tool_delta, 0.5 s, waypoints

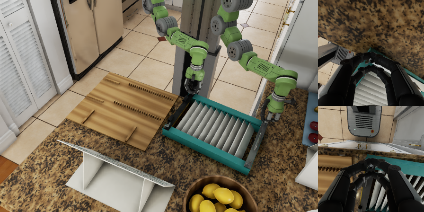R 211 969 1059, 0 100 0, 94 0 -33, 0, tips 18 -4 145, 18 5 146, -18 5 146, -18 -4 146. L 555 969 857, 0 100 -1, 2 -1 -100, 0, tips 19 3 146, 18 -6 146, -18 -4 146, -18 5 146. Base. Camera 1053, 2 72 69, 100 -3 0

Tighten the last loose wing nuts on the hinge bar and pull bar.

R499500490500500363500t500531478i500456463m500456462r500543463 L500500490500501364501t500469477i500543464m500543463r500456462 B500500500
